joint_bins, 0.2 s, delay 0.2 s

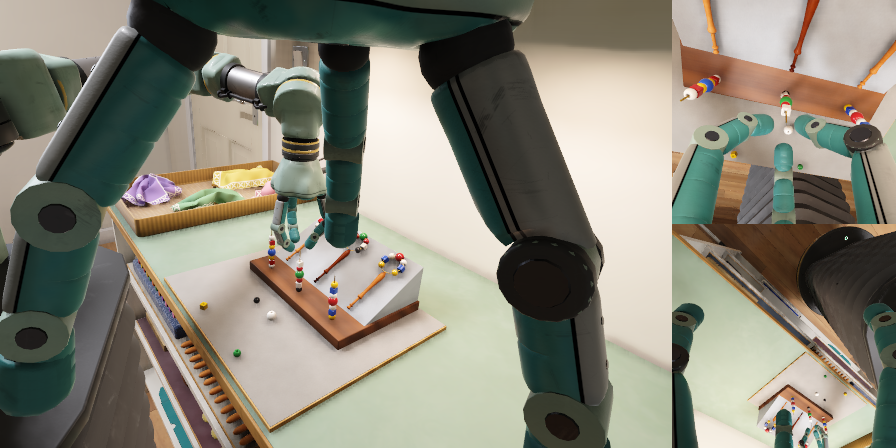R joints 121 42 -79 122 -99 129 96, 330 -171 360, 0 0 -100, -57 82 0, 142, tips 0 -82 147, 71 41 147, -71 41 147. L joints 102 62 -104 114 -118 101 -5, 436 326 136, 0 0 -100, 91 -42 0, 23, tips 0 19 147, 17 -9 147, -17 -10 147. Torso joints 331. Base. Camera 299 -282 448, 29 87 -41, 95 -29 7

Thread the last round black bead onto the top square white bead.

128 128 128 128 128 128 127 255 128 128 128 128 128 128 128 128 128 116 137 125 143 118 117 137 36 128 129 128 130 126 129 126 128 129 128 128 128 128
